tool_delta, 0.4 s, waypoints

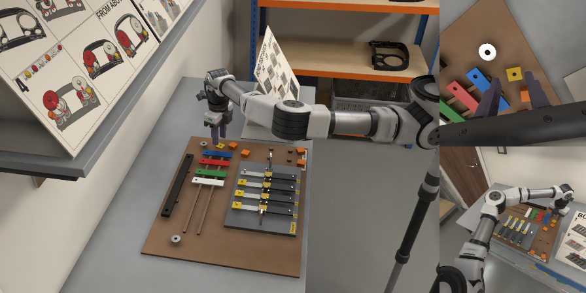R -20 868 1199, 0 100 -1, 52 0 86, 38. Base. Camera 915, -1 60 80, 100 2 0

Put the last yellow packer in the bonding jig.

R496503528500500502500 B500500500
